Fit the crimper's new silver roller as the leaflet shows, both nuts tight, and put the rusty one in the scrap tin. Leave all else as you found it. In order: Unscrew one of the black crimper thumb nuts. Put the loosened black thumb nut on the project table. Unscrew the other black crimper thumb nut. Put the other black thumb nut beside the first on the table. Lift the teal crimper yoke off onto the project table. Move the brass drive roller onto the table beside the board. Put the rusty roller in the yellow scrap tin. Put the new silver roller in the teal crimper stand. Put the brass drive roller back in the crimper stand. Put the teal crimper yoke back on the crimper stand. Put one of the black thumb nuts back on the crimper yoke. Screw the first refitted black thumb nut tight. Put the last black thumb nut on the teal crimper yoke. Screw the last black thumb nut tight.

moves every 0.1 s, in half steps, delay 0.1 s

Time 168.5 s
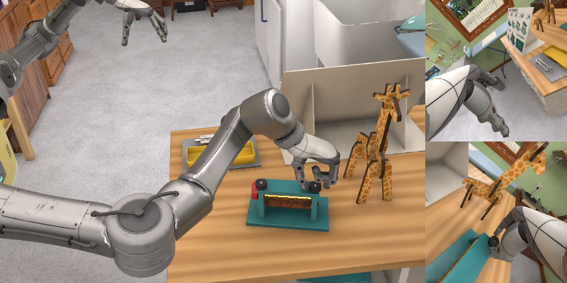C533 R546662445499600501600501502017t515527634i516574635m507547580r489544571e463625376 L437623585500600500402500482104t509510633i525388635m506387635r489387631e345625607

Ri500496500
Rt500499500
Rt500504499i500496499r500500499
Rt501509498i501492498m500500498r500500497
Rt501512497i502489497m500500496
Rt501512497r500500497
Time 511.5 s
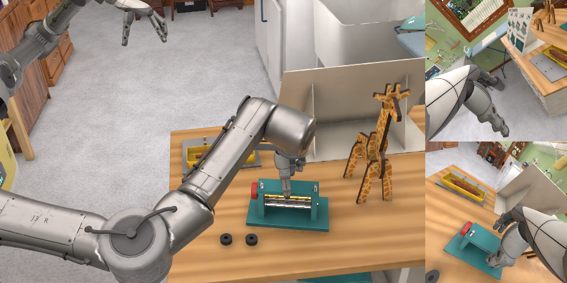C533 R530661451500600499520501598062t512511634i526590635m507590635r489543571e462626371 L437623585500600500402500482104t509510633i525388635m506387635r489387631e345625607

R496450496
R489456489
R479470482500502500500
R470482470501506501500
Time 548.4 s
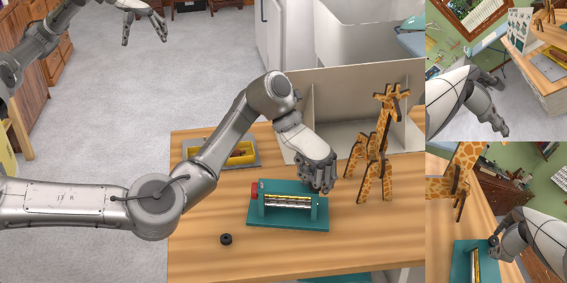C533 R545662444500600500579500439019t515526634i517575636m507547580r489543571e463637401 L437623585500600500402500482104t509510633i525388635m506387635r489387631e345625607

R497496497501436501500
R497498497503436500500
R499498499503436500500
R499498499503436500500
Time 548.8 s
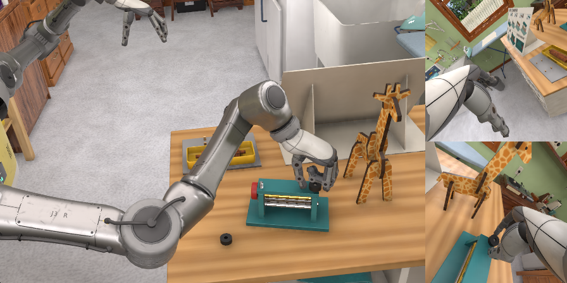C533 R545662445500600500598500482019t515526634i517575636m507547580r489543571e462640388 L437623585500600500402500482104t509510633i525388635m506387635r489387631e345625607

R499498499501438501500
R497498497501438501500
R499498496503436500500
R499498496503436500500
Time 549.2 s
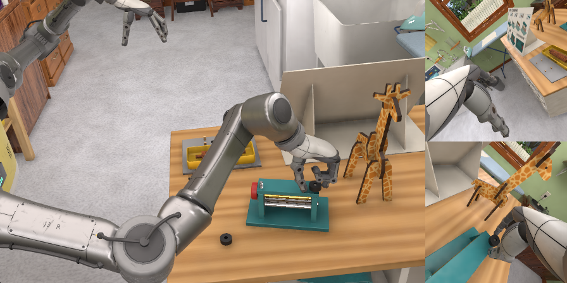C533 R545662445499600499596501527019t515526634i517575636m507547580r489543571e461640379 L437623585500600500402500482104t509510633i525388635m506387635r489387631e345625607

R500498497503436500500
R499498499503436500500
R499498499501436501500
R499496499501438501500
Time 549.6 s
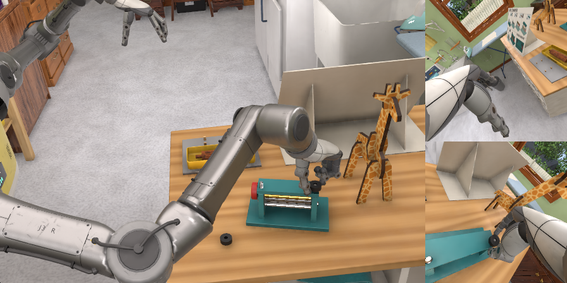C533 R545662445499600499573501568019t515526634i517575636m507547580r489543571e461637376 L437623585500600500402500482104t509510633i525388635m506387635r489387631e345625607

R499496499503438500500
R497496497503456500500
R497496497501480501500
hold
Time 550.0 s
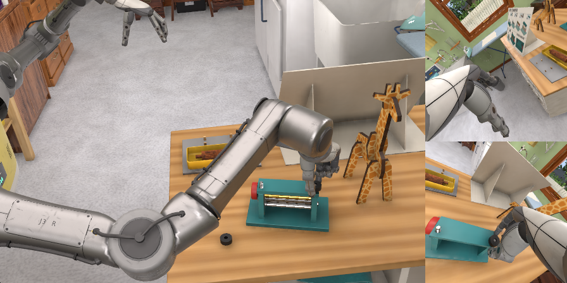C533 R545662445499600499549501587019t515526634i517575636m507547580r489543571e463633378 L437623585500600500402500482104t509510633i525388635m506387635r489387631e345625607

R499498499500500500500
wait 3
Rt500502500i499496499
Rt501505500i500494499
hold
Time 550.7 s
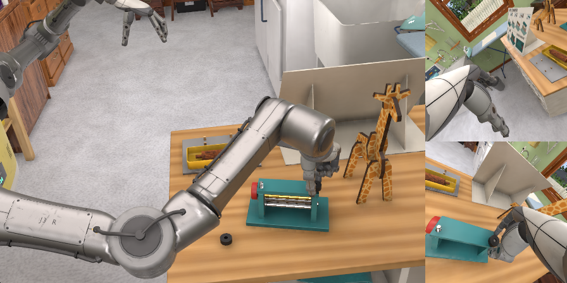C533 R546662445499600499549501587017t515527634i516574635m507547580r489543571e463632378 L437623585500600500402500482104t509510633i525388635m506387635r489387631e345625607

Rt501504500i500496500
Rt500499500i500501500
Rt500504499i500497499m500500499r500500499
Rt501508498i501492498m500500497r500500497
Rt501511497i501490497
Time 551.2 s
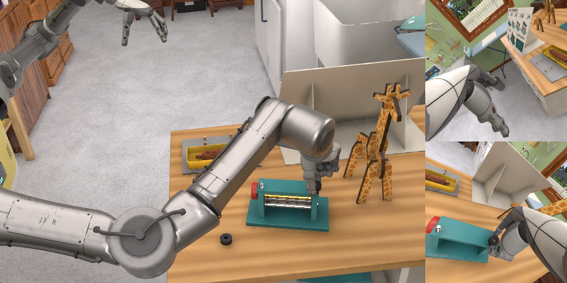C533 R546662445499600499549501587011t515531634i517570635m507547579r489543570e463632378 L437623585500600500402500482104t509510633i525388635m506387635r489387631e345625607

Rt501510498m500500496r500500497
Rt501510498i501490498m500500497r500500497
Rt501510498m500500497r500500497
Rt501510498m500500497r500500497
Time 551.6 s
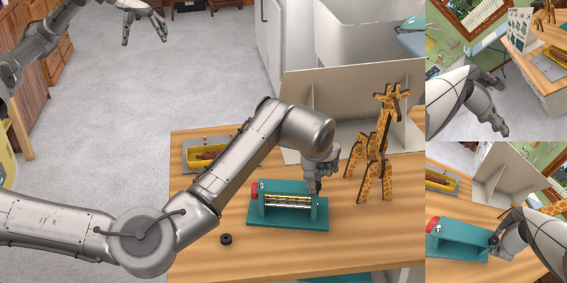C533 R546662445499600499549501587011t515531634i517570635m507547575r489543566e463632378 L437623585500600500402500482104t509510633i525388635m506387635r489387631e345625607

Rt500510497m500500497r500501497
hold
Rt500510497m500500497r500501497
hold
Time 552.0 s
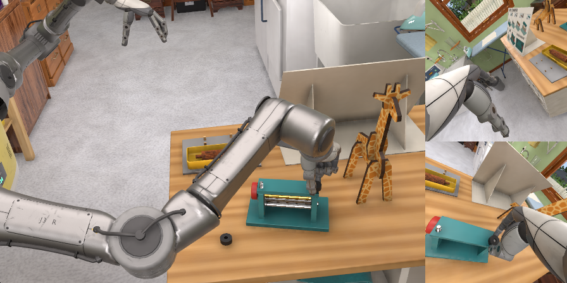C533 R546662445499600499549501587011t515531634i517570635m507547571r489544563e463632378 L437623585500600500402500482104t509510633i525388635m506387635r489387631e345625607

hold
R497498497500510500500t500510497m500501498r500501499
R499500496500538500500t500510497
R499500496500562500500t500510498r500502499
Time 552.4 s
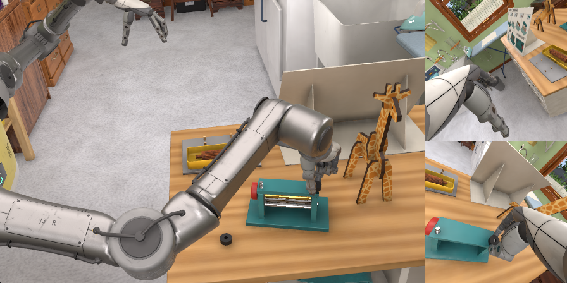C533 R546662445499600499559501581011t515531634i517570635m507548568r489545561e462634377 L437623585500600500402500482104t509510633i525388635m506387635r489387631e345625607

R497498497500574500500
R497500497500576500500
R499500499500576497500
R497500497499576499500t500510497
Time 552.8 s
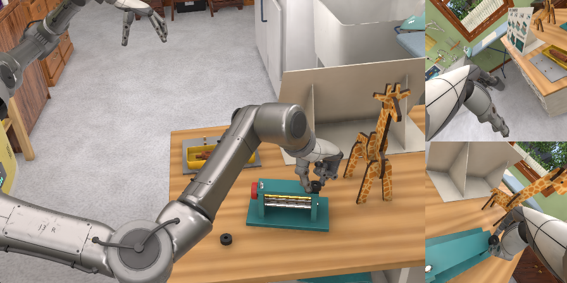C533 R546662445499600500592501539011t515531634i517570635m507548568r489547560e461639377 L437623585500600500402500482104t509510633i525388635m506387635r489387631e345625607

R497500497499576499500
R499498499499576499500t500510497
R499498499499576499500t500510498
R499500499499576501500t500510497
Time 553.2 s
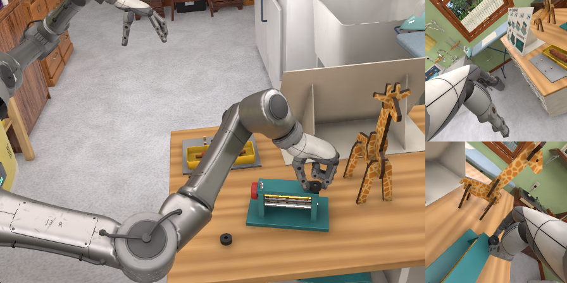C533 R546662445500600501599500484011t515531634i517569635m507548568r489547560e462641387 L437623585500600500402500482104t509510633i525388635m506387635r489387631e345625607

R497498497499576501500t501511497i501491497
R497498497497574500500t501511497m500501500
R497498497497568500500
R497498497497562500500
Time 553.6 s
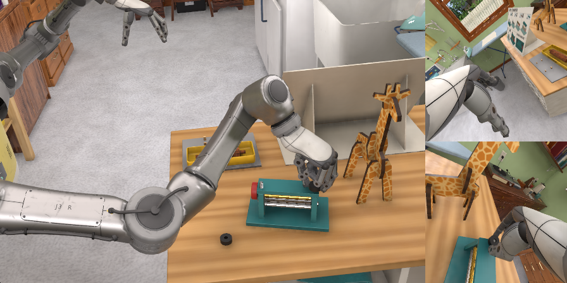C533 R546662444500600501577501436012t515531634i517569635m507549568r489547560e463638402 L437623585499600500402500482104t509510633i525388635m506387635r489387631e345625607

R497498497499560501500
R497498497499550501500
R496498499497528500500
hold
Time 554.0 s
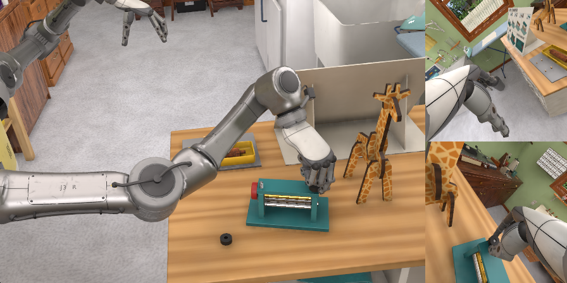C533 R545662445500600500551500414012t515531634i517569635m507549568r489547560e462633415 L437623586500600500402500482104t509510633i525388635m506387635r489387631e345625607

R497498497
Rt501510498
Rt501506499i501495499
Rt500501500i500499500
Rt500499500i500501500
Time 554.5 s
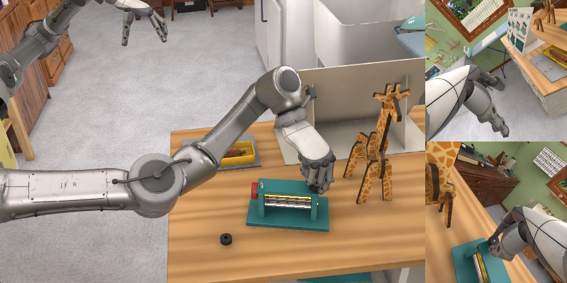C533 R545662445500600500551500414014t515529634i517571635m507549568r489547560e462633416 L437623585500600500402500482104t509510633i525388635m506387635r489387631e345625607

hold
Rt500499500i500501500
hold
Rt500498500i500502500
hold
Ri500501500m500500501r500499501
Rt500499500i500501500m500499506r500498505
Ri500501500m500498508r500499506
Rt500499500i500502500m500498508r500499506
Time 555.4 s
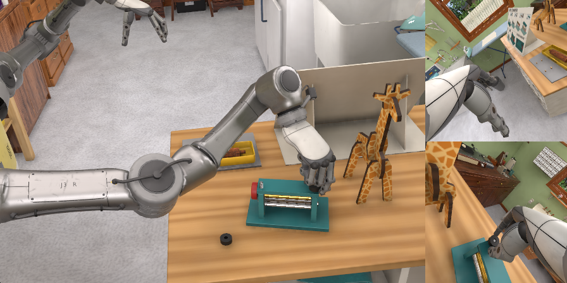C533 R545662445500600500551500414017t515527634i517574635m507548573r489545565e462633416 L437623585500600500402500482104t509510633i525388635m506387635r489387631e345625607

Rm500500505r500499506
Rm500500502
Rm500500502r500499503
R497498497500492500500m500500502
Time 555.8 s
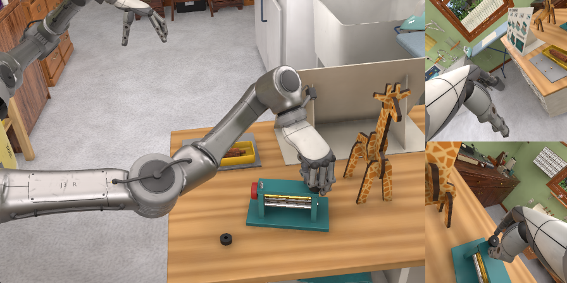C533 R545662445500600500551500414018t515527634i517575635m507547578r489544570e462633416 L437623585500600500402500482104t509510633i525388635m506387635r489387631e345625607

R497498497500472500500
R497498497500454500500
R496498496501444501500
R497498497503440500500
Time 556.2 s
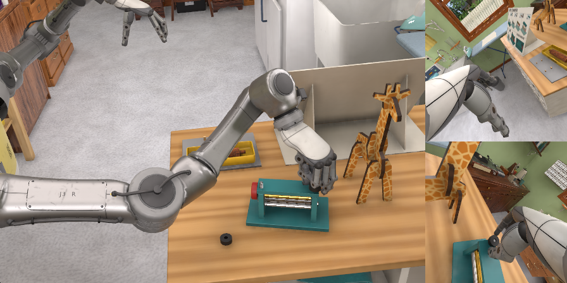C533 R545662445500600499574500432018t515526634i517575635m507547580r489543571e462638406 L437623585500600500402500482104t509510633i525388635m506387635r489387631e345625607

R497498497503438500500
R497498497501438501500
R499498496501438501500
R500498497503436500500
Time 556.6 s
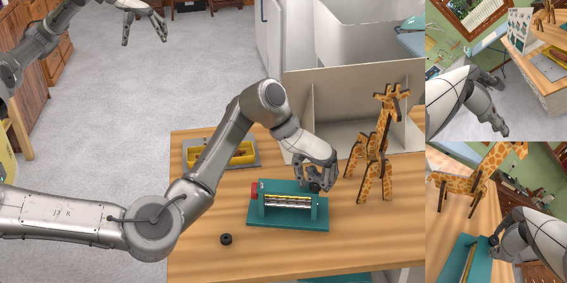C533 R545662445499600499596500472018t515526634i517575635m507547580r489543571e462642392 L437623585500600500402500482104t509510633i525388635m506387635r489387631e345625607

R500498497503438500500
R499498499501460499500
hold
hold
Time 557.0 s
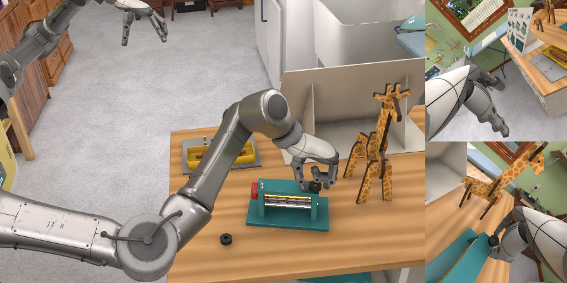C533 R545662445500600499600500501018t515526634i517575635m507547580r489543571e461643385 L437623585500600500402500482104t509510633i525388635m506387635r489387631e345625607

R499496499501500501500
hold
hold
hold
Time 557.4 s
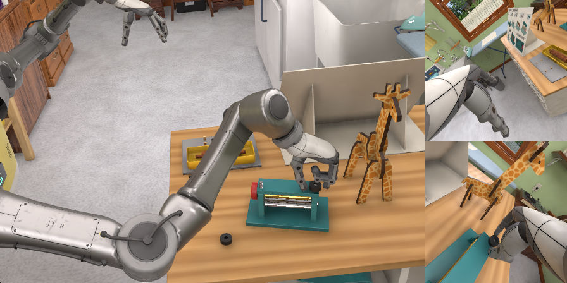C533 R545662445499600500600501501018t515526634i517575635m507547580r489543571e461643385 L437623585500600500402500482104t509510633i525388635m506387635r489387631e345625607

hold
Rt500502500i499498500
Rt501504500i500496500
hold
Rt500504500i500496500
Rt501503500i500496500
Rt500499500i500498500
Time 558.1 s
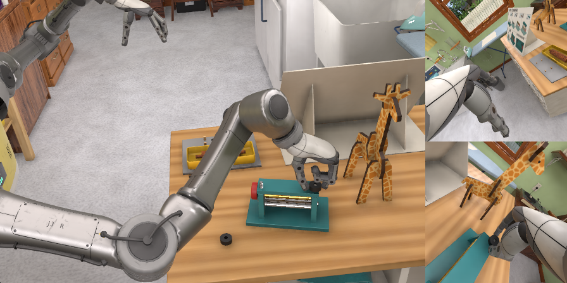C533 R546662445499600500600501501012t515530634i516571635m507547580r489543571e461643386 L437623585500600500402500482104t509510633i525388635m506387635r489387631e345625607

Rt500503499i500497499
Rt500507498i501493498m500500497r500500497
Rt501511497i502490497
Rt501510497m500500496r500500497
Rt501510498i501490498m500500497r500500497
Rt501510498m500500497r500500497
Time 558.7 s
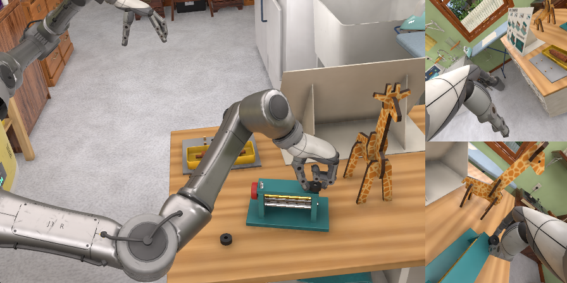C533 R545662445499600500600501501011t515531633i517570635m507547575r489543567e461643385 L437623585500600500402500482104t509510633i525388635m506387635r489387631e345625607

Rt501510498m500500497r500500497
Rt500510497i501490497m500500497r500501497
Rt501510497m500500497r500501497
Rt501510497m500500497r500501497
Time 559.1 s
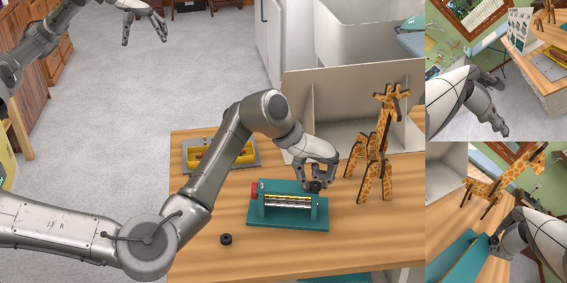C533 R546662445499600500600501501011t515531634i516570635m507547572r489544563e461643385 L437623585500600500402500482104t509510633i525388635m506387635r489387631e345625607

Rt501510497m500500497
Rt501510498m500501498r500501498
hold
hold
R499498499500512500500
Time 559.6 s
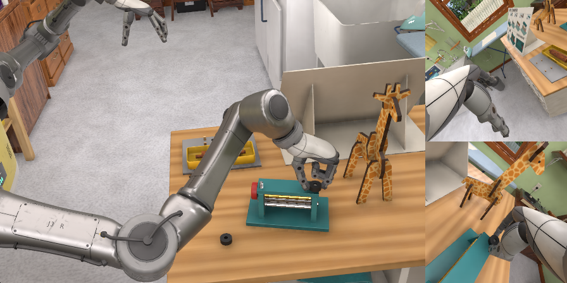C533 R546662445499600500600501501011t515531634i516570635m507548569r489545560e461643385 L437623585500600500402500482104t509510633i525388635m506387635r489387631e345625607

R499498499500536500500
R499500499500554500500
R499500499500562500500t501511497m499501499r499501500
R497498497499564499500t501511497
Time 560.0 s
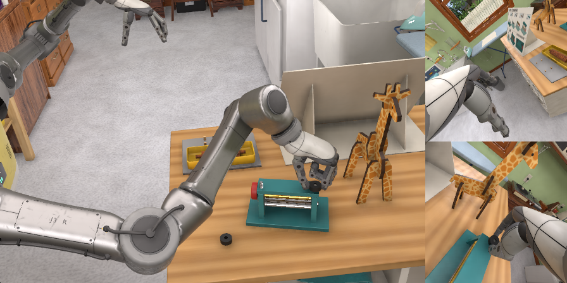C533 R546662445499600500596501474011t515531634i516570635m507548568r489546560e462642394 L437623585500600500402500482104t509510633i525388635m506387635r489387631e345625607

R497498497499566499500t501511497
R499498499499564499500t501510497
R499498499499560499500t501510497
R497498497499558499500t501510498
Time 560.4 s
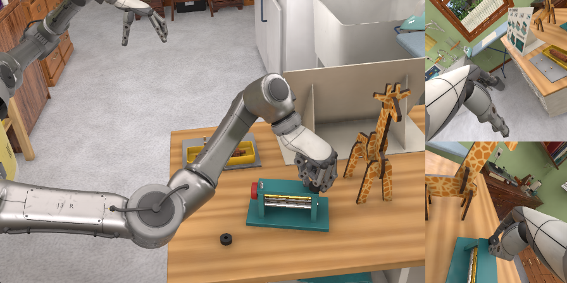C533 R546662445500600501574501433012t515531634i516570635m507549568r488546560e462639408 L437623585500600500402500482104t509510633i525388635m506387635r489387631e345625607

R497498497500554500500t501511498
R497498497500534500500t501511498
Rt501511497
hold
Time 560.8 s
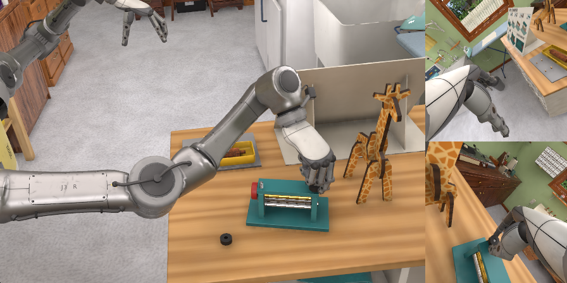C533 R545662445500600501551501414011t515531634i516570635m507549568r488546560e461634417 L437623586500600500402500482104t509510633i525388635m506387635r489387631e345625607

hold
R497498497t500508498i501493498
Rt500503500i500498500
Rt500499500i500501500
hold
